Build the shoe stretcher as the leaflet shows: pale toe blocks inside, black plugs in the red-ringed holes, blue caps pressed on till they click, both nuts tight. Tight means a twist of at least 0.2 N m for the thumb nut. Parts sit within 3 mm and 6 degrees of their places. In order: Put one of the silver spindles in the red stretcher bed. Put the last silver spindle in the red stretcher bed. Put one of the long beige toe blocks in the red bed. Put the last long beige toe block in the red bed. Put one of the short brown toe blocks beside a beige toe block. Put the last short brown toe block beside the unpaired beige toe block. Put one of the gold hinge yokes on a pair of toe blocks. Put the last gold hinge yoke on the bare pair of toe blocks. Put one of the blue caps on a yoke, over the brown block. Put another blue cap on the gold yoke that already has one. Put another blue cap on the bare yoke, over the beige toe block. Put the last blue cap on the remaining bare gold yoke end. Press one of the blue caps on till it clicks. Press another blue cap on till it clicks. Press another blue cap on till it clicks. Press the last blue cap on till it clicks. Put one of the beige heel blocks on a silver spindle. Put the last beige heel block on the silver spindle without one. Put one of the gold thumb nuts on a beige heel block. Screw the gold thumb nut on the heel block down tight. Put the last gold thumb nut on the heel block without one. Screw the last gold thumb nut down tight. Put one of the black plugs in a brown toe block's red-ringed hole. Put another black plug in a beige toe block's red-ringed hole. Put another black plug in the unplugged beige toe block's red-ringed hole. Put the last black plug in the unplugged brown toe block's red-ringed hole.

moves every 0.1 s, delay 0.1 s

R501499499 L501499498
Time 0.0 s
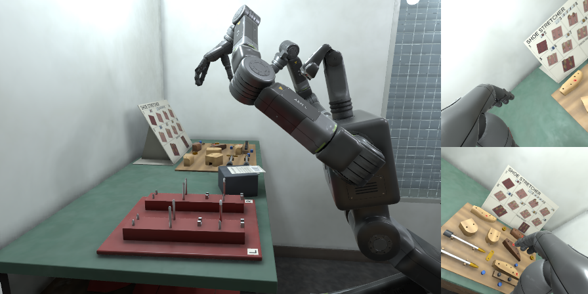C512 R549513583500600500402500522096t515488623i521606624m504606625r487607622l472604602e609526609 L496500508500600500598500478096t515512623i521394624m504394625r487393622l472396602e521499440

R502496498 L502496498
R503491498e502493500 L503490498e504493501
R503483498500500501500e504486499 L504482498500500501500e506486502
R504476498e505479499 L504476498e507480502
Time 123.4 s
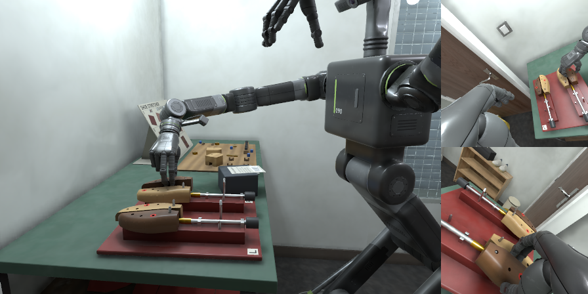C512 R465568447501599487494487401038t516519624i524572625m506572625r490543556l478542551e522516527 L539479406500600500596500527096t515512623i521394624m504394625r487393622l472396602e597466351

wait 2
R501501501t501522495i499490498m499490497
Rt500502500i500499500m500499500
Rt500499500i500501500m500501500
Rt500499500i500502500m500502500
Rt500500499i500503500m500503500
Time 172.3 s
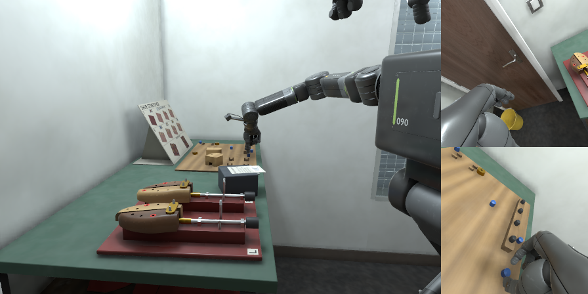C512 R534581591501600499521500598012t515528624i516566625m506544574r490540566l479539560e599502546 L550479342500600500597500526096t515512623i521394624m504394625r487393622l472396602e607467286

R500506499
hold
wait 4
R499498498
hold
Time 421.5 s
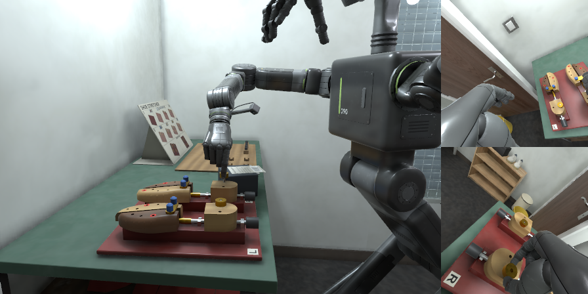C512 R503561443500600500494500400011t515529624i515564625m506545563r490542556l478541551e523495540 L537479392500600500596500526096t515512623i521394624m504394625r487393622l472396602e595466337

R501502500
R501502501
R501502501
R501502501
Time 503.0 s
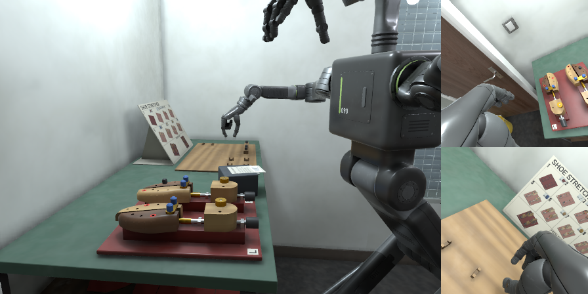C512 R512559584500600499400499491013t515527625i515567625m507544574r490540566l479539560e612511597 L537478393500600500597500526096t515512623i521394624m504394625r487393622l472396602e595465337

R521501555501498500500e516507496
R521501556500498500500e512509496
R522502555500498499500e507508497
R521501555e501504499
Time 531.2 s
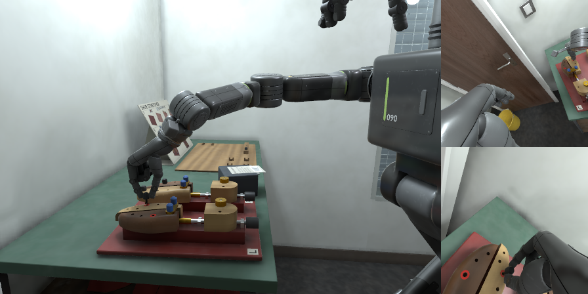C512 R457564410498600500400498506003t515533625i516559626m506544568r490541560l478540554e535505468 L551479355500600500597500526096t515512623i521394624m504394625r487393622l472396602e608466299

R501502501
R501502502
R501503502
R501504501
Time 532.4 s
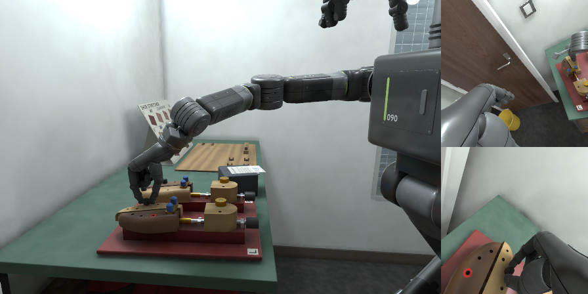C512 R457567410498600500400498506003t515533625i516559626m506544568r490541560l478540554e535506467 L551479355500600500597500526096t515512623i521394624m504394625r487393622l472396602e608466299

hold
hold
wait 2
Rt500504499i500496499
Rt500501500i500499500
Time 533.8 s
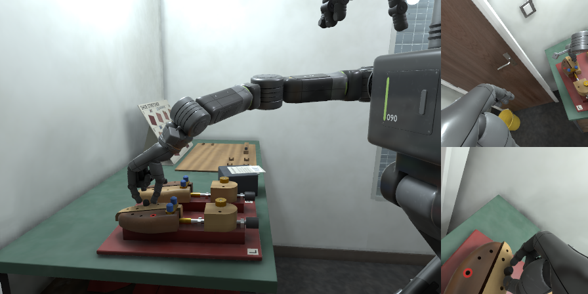C512 R457567410498600500400498506012t515528624i515566626m506544569r490541561l478540555e535506468 L551479355500600500597500526096t515512623i521394624m504394625r487393622l472396602e608466299

R501495501m500500502r500500502
R501481502m500500502r500500502l500500502
R503469508t500501500m500500502
R509466524t500504500i500499500m500500502
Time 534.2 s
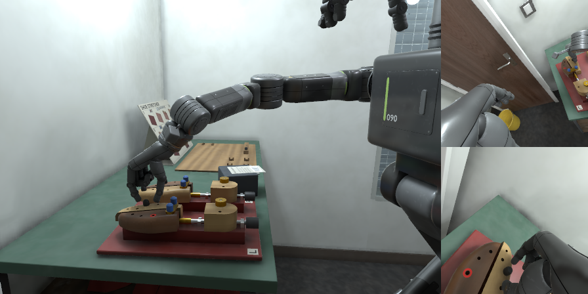C512 R457565410499600500400499506018t515522624i515567626m506544572r490540565l478540557e535505468 L551479355500600500597500526096t515512623i521394624m504394625r487393622l472396602e608466299

R516474541t500505500l501499502
R520485553m500500501
R522496556m500499501l501499501
R523501557
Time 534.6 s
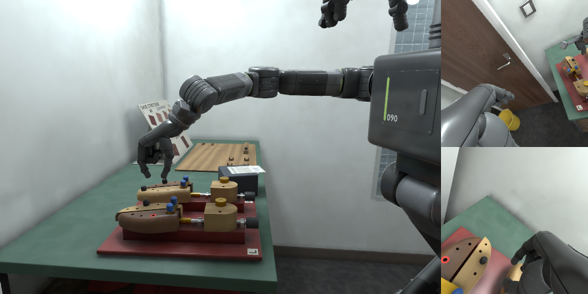C512 R462554423498600500400498506013t515527624i515566626m506544573r490540566l479539560e535499486 L551479355500600500597500526096t515512623i521394624m504394625r487393622l472396602e608465299

R523501556500500499500
R523501556
R523502558e523498553
R523502557e527497551
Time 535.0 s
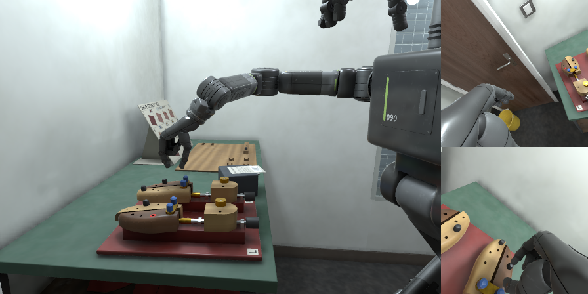C512 R470555445498600500400498506012t515527624i515566626m507543574r490540566l479539560e540499510 L551479355500600500597500526096t515512623i521394624m504394625r487393622l472396602e609466299

R522501556500501499500e530498548
R522501556e533500546
R522502555e534501541
R523502556500500499500
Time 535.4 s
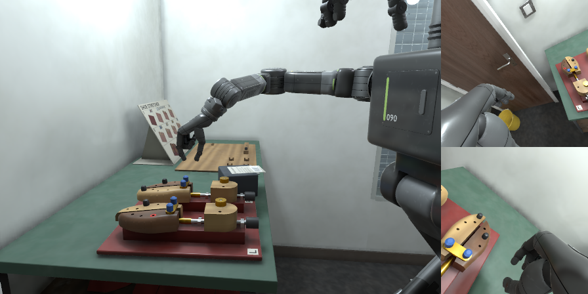C512 R478556468498600499400498507012t515527624i515566626m507543574r490540566l479539560e552498529 L551479355500600500597500526096t515512623i521394624m504394625r487393622l472396602e608466299

R522500556
R523502556
R522501555
R522501555
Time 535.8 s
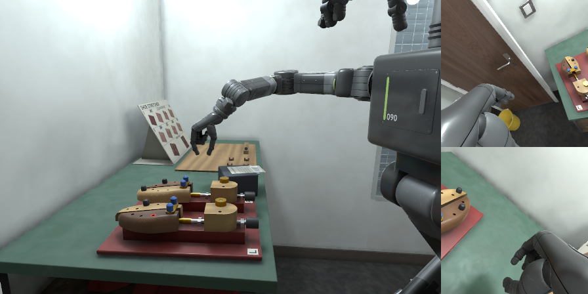C512 R487557490499600499400499507012t515527624i515566626m507543574r490540566l479539560e567499545 L551479355500600500597500526096t515512623i521394624m504394625r487393622l472396602e609466299

R522500555
R522501555
R522501555500501499500
R522501555
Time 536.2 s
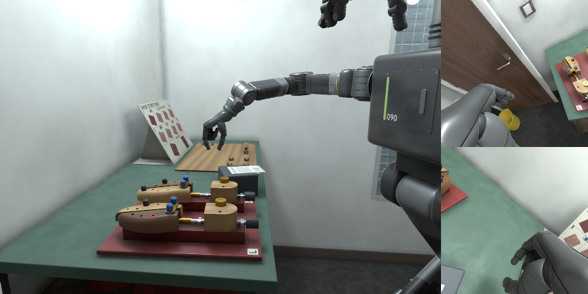C512 R495557512499600499400499507012t515527624i515566626m507543574r490540566l479539560e585501555 L551479355500600500597500526096t515512623i521394624m504394625r487393622l472396602e609466299

R521501554
R521501555
R521501554e536503506
R522501555e533504505
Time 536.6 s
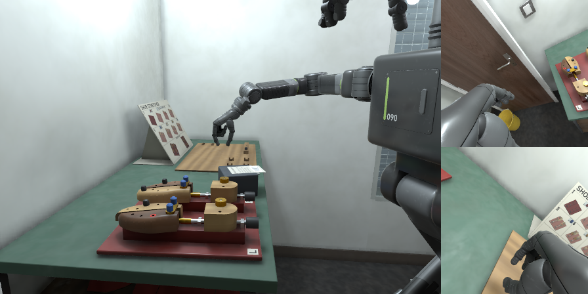C512 R504558534499600499400499508012t515527624i515566626m507543574r490540566l479539560e602501560 L551479355500600500597500526096t515512623i521394624m504394625r487393622l472396602e609466299

R521501554e529504503
R521501554e525502502
R521501555e522502501
R522501555e518503500
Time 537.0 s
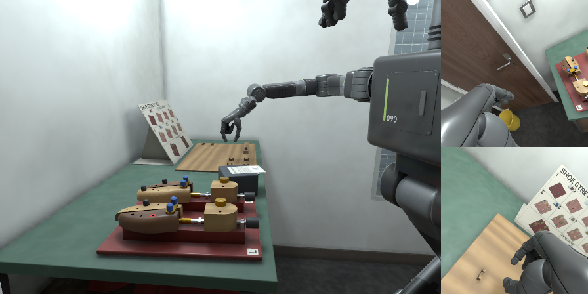C512 R512559556499600499400499508012t515527624i515566626m507543574r490540566l479539560e614502561 L551478356500600500597500526096t515512623i521394624m504394625r487393622l472396602e608466299

R521501554e514504500
R521501553
R521501553501501499500
R521502554
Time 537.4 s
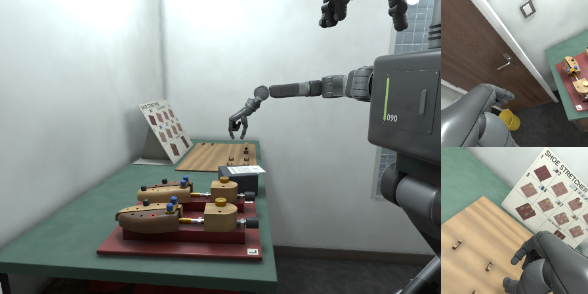C512 R520560578499600499400499508012t515527624i515566626m507543574r490540566l479539560e620504561 L551479356500600500597500526096t515512623i521394624m504394625r487393622l472396602e608466299

R520504554
R520510552
R518517545
R512523531
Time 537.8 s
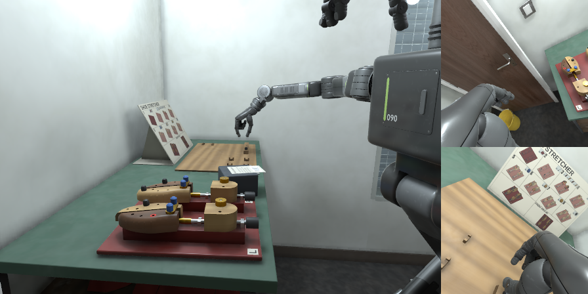C512 R529562600500600499400500509012t515527624i515566626m507543574r490540566l479539560e618504561 L551479355500600500597500526096t515512623i521394624m504394625r487393622l472396602e609466299

R505522517
R501513506
hold
hold
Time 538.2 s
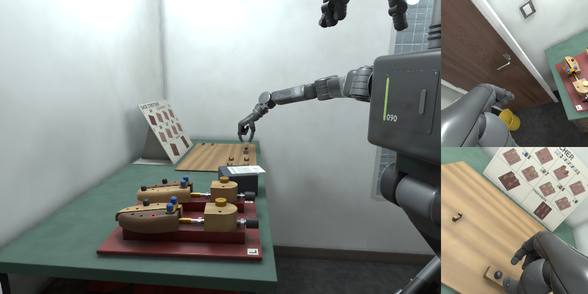C512 R532570609500600500400500509012t515527624i515566626m507543574r490540566l479539560e613505561 L551479356500600500597500526096t515512623i521394624m504394625r487393622l472396602e609466299

hold
hold
R500499499
R500499498
R499499497
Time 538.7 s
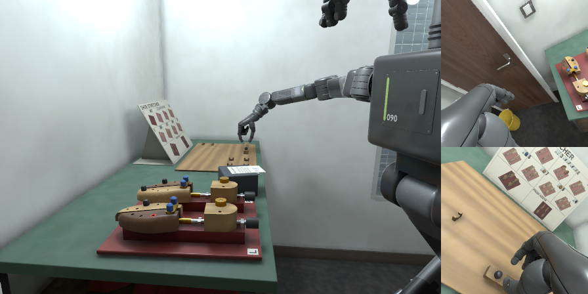C512 R532571609500600500400500509012t515527624i515566626m507543574r490540566l479539560e613505561 L551479355500600500597500526096t515512623i521394624m504394625r487393622l472396602e609466299

R499499497
hold
hold
hold
R501510497
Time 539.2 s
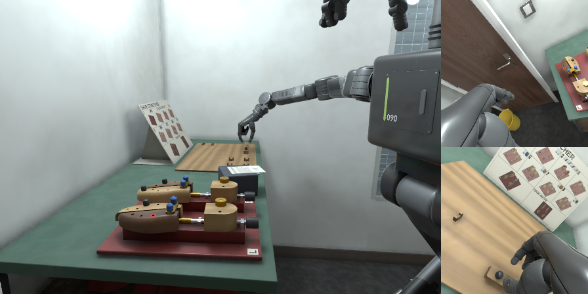C512 R532571609500600500400500509012t515527624i515566626m507543574r490540566l479539560e613505561 L551479355500600500597500526096t515512623i521394624m504394625r487393622l472396602e609466299

R501520496
R501523496
R500518498
R500510499
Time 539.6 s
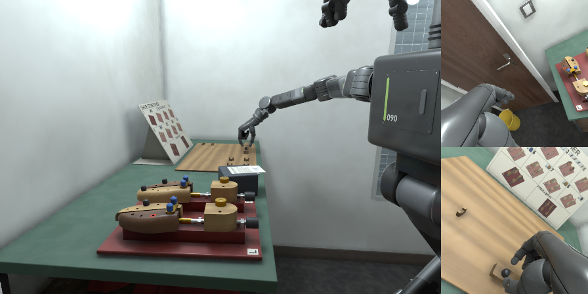C512 R532577608500600500400500509012t515527624i515566626m507543574r490540566l479539560e612505561 L551479355500600500597500526096t515512623i521394624m504394625r487393622l472396602e609466299

hold
R499499499500501501500
hold
hold
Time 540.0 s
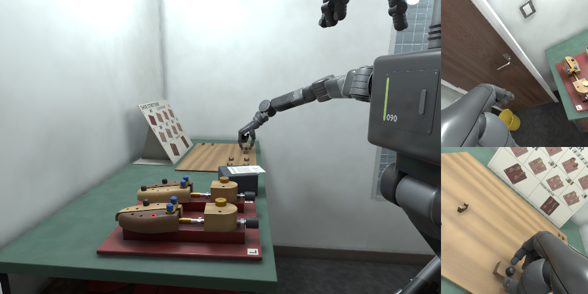C512 R532580608500600500400500509012t515527624i515566626m507543574r490540566l479539560e611505561 L551479355500600500597500526096t515512623i521394624m504394625r487393622l472396602e609466299

hold
Rt500505500i501494500
hold
Rt500505500i501494500
Rt500504500i500494500
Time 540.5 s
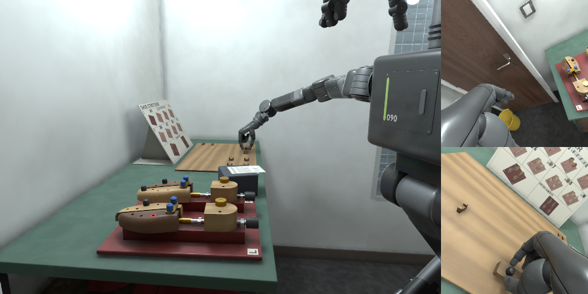C512 R532580608500600500400500510007t515531624i516562626m507543574r490540566l479539560e611506561 L551479355500600500597500526096t515512623i521394624m504394625r487393622l472396602e609466299

Rt500504500i500494500
Rt500503499i500496499
Rt500507498i501493497m500500498r500500497l500500498
R500499499i501494497m500500497l500500497
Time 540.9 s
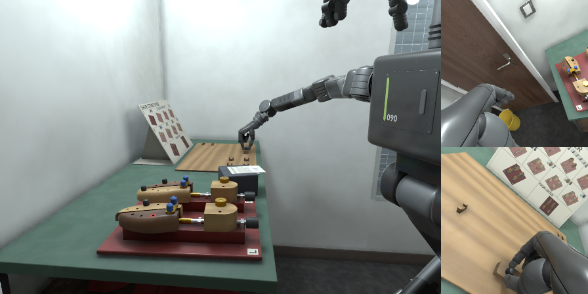C512 R532580608499600500400499510004t515532625i516559627m506543574r490540566l479539560e611506561 L551479355500600500597500526096t515512623i521394624m504394625r487393622l472396602e609466299

R500496499t501509498i502491498m500500497r500500497
R499492498i501492498m500500497r500500497l501500497
R499483498m500500497r500500497
R499471498
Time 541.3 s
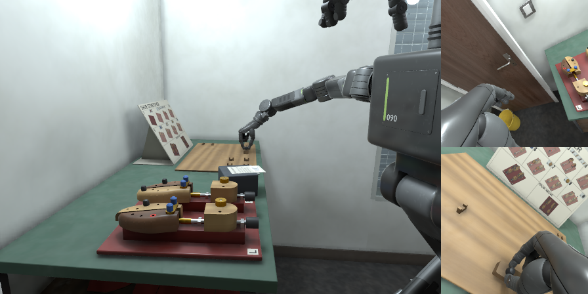C512 R532579608499600500401500510003t515533625i516559626m507543571r490540563l479539556e612505561 L551479356500600500597500526096t515512623i521394624m504394625r487393622l472396602e609466299

R499459497500499499500m500500497r500501498l500501498e511499500
R498448494e511500501
R495449483500498500500
R490456468500497500500m500501498r499501499l500501499
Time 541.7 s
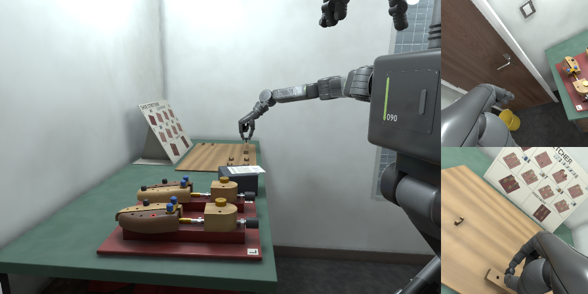C512 R532565607500600500400500509003t515533625i516558626m507543567r491540560l479540554e616505561 L551478355500600500597500526096t515512623i521394624m504394625r487393622l472396602e609466299

R485471455500495500500
R482485447500494499500
R481495444499494499500
R480498442499494500500
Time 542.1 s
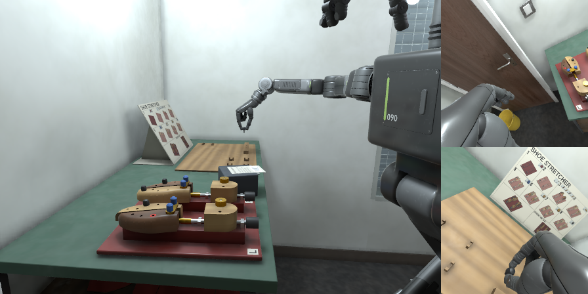C512 R527552592500600500400500503003t515533625i516558626m507545566r490541559l479541553e621504561 L551479355500600500597500526096t515512623i521394624m504394625r487393622l472396602e609466299

R480499442499493500500
R482500442500493500500
R481499442500494500500e490501502
R481499442500494500500
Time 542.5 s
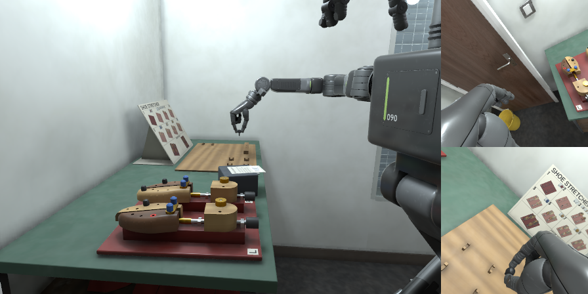C512 R520552569500600500400500495003t515533625i516558626m507545566r490541559l479541553e620503561 L551479355500600500597500526096t515512623i521394624m504394625r487393622l472396602e609466299

R481499443499494500500
R482500443499493500500
R481499443500493500500
R481499443500494500500
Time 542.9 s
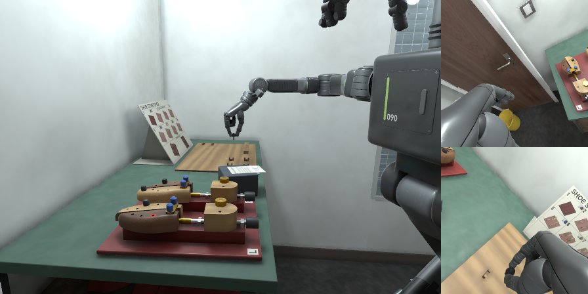C512 R513552547500600499401500486003t515533625i516558626m507545566r490541559l479541553e614502561 L551479355500600500597500526096t515512623i521394624m504394625r487393622l472396602e608466299

R481500442500494500500
R482500442500494500500
R482499442500493500500
R481499442500493501500
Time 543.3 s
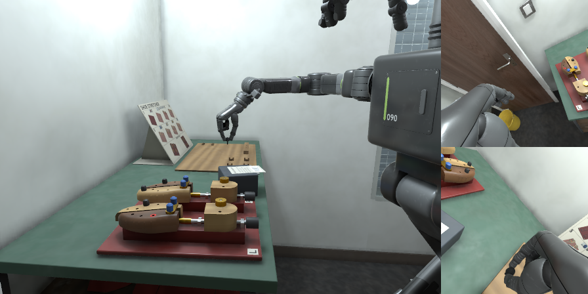C512 R506552524501600500403501478003t515533625i516558626m507545566r490541559l479541553e601501560 L551479355500600500597500526096t515512623i521394624m504394625r487393622l472396602e608466299

R481499442500494501500
R482500442500494500500e458497486
R482499443499494500500e457495482
R482499443500493500500e458495480
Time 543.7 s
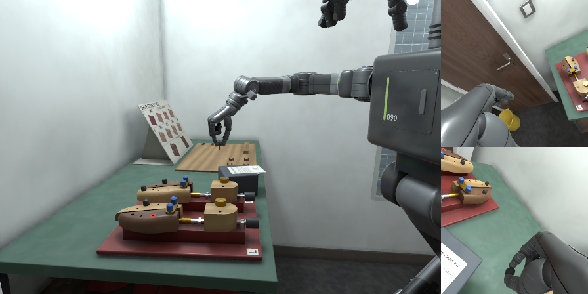C512 R499552502500600500405500469003t515533625i516558626m507545566r490541559l479541553e585500555 L551479355500600500597500526096t515512623i521394624m504394625r487393622l472396602e608466299

R482499443500494500500e457496476
R482500442500494500500e456497472
R482499443500494501500
R482499443500493501500
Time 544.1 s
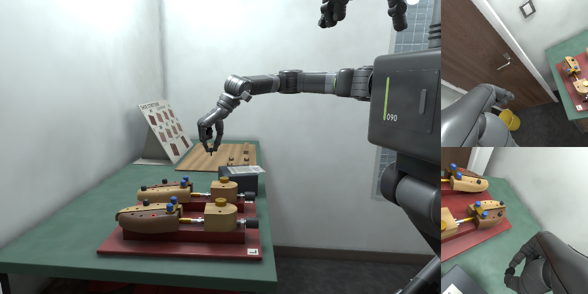C512 R492552479501600500408501461003t515533625i516558626m507545566r490541559l479541553e568499545 L551479355500600500597500526096t515512623i521394624m504394625r487393622l472396602e608466299

R482498443500493501500
R482500443499494500500
R483499444499494500500e467498459
R483499443500494500500
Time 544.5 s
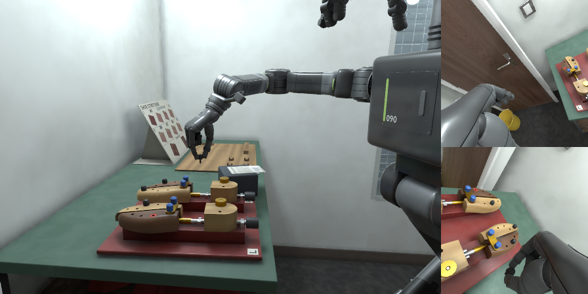C512 R484552457501600500412500453003t515533625i516558626m507545566r490541559l479541553e553499531 L551479355500600500597500526096t515512623i521394624m504394625r487393622l472396602e608466299

R483499444500494501500
R483500443500494501500
R483499444500494501500
R483499444500494501500e481501447
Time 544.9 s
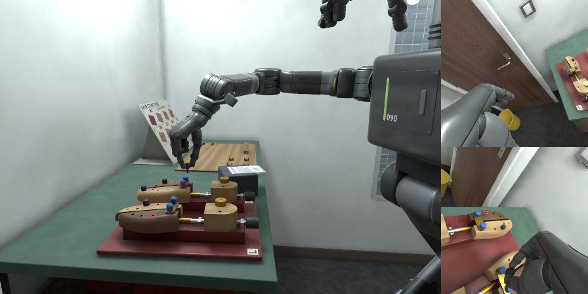C512 R477553434501600500416501446003t515533625i516558626m507545566r490541559l479541553e541499513 L551479355500600500597500526096t515512623i521394624m504394625r487393622l472396602e608466299

R483499445499494501500e484502445
R483499444499493501500e488503442
R483502445499494501500
R483508447500494501500
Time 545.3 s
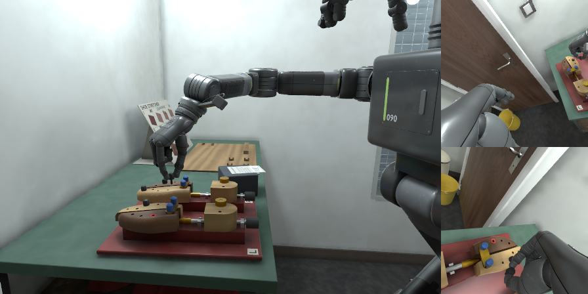C512 R470553411501600500421501438003t515533625i516558626m507545566r490541559l479541553e535500490 L551479355500600500597500526096t515512623i521394624m504394625r487393622l472396602e608466299

R487516458500495501500
R493522476
R497519492
R499510500
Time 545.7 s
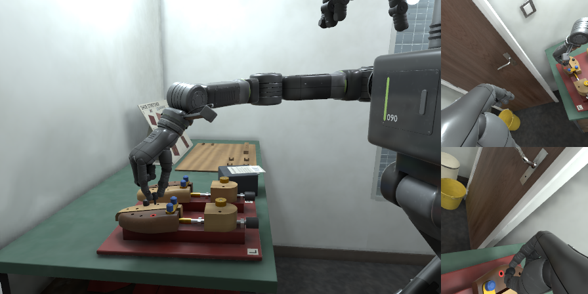C512 R465559394501600500426501433003t515533625i516558626m507545566r490541559l479541553e535505469 L551479354500600500597500526096t515512623i521394624m504394625r487393622l472396602e609466299

hold
hold
hold
hold
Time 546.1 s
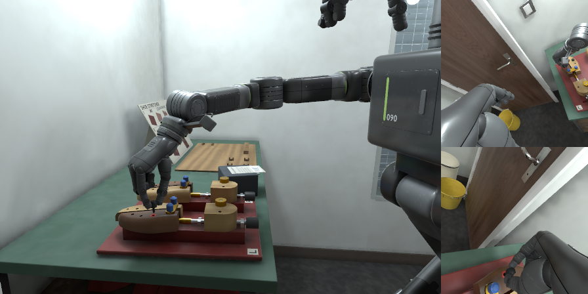C512 R465562394500600500425500433003t515533625i516558626m507545566r490541559l479541553e535507468 L551479355500600500597500526096t515512623i521394624m504394625r487393622l472396602e608465299

hold
R501498502
R501498503
hold
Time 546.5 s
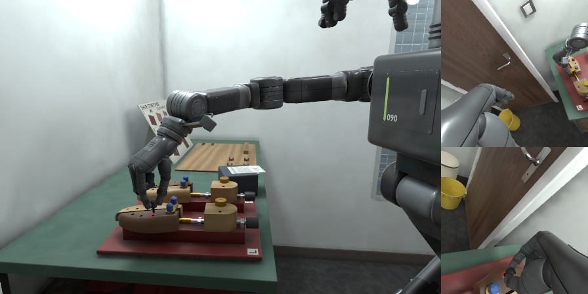C512 R465562393500600500425500433003t515533625i516558626m507545566r490541559l479541553e535507468 L551479355500600500597500526096t515512623i521394624m504394625r487393622l472396602e608466299

hold
hold
R501499501500500499500
R499500501499500499500
R499502501499500499500
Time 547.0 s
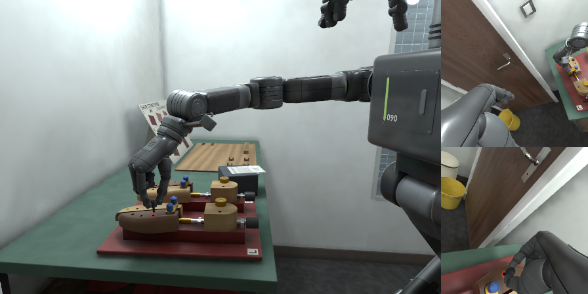C512 R465561394500600500425500433003t515533625i516558626m507545566r490541559l479541553e535507468 L551479355500600500597500526096t515512623i521394624m504394625r487393622l472396602e608466299

R500503502
R501502502
R501502502
R501502501
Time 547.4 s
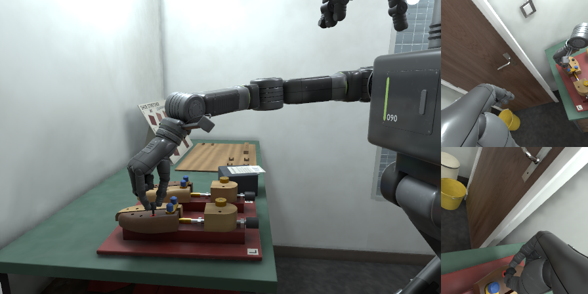C512 R465563394501600499425500433003t515533625i516558626m507545566r490541559l479541553e535508468 L551479355500600500597500526096t515512623i521394624m504394625r487393622l472396602e608466299

R501502501
R501502501
R501504501
R501504501
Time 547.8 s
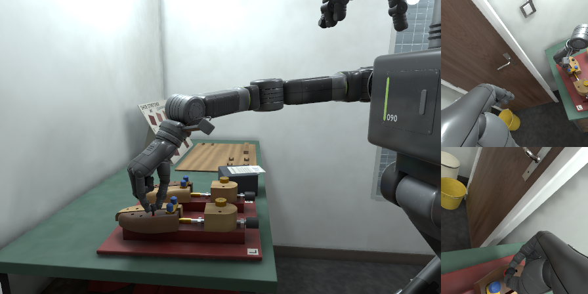C512 R465564394501600499425500433003t515533625i516558626m507545566r490541559l479541553e535509468 L551479355500600500597500526096t515512623i521394624m504394625r487393622l472396602e608466299

R501503501
R501502501
R501502501
hold
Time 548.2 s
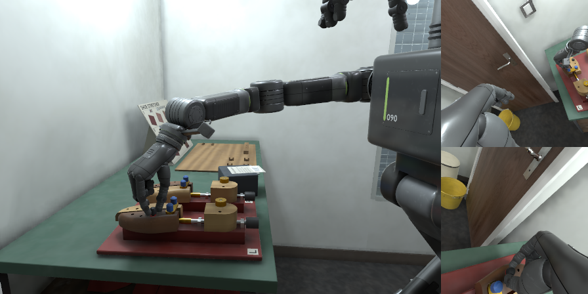C512 R465566394501600499425500433003t515533625i516558626m507545566r490541559l479541553e536510467 L551479355500600500597500526096t515512623i521394624m504394625r487393622l472396602e608466299

hold
Rt501505499i501496499
Rt500501500i500499500
Rt500499500i500501500
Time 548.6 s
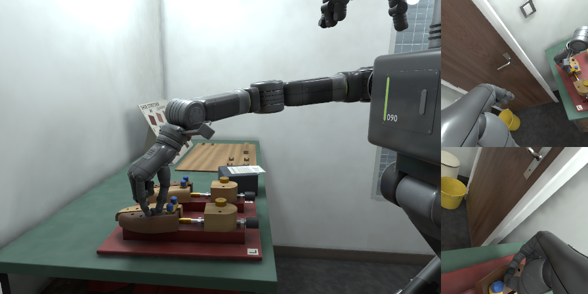C512 R465566394501600499425500434004t515533625i516559626m507545566r490541559l479541553e536510467 L551479355500600500597500526096t515512623i521394624m504394625r487393622l472396602e608466299

Rt500498500i500501500
R501500502t500497500i500502500
Rt500496500i500502499
Rt500491500i499508499m500500502r500500502l500500502
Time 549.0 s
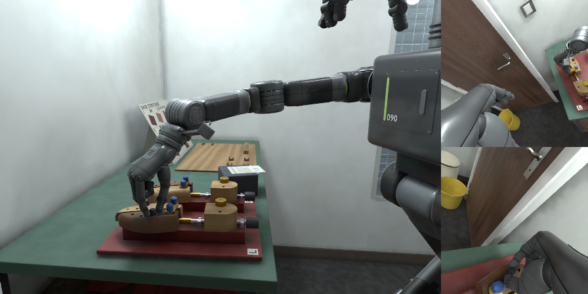C512 R465566394501600499425500433005t515532624i516561626m507545566r490541559l479541553e536510467 L551479355500600500597500526096t515512623i521394624m504394625r487393622l472396602e608466299

Rt500491500i499506499m500501504r500500503l500499504
Rt500491500i499504500m500499506r500500504
Rr500501503
R501493501i500499500m499499504r500500502l500500502
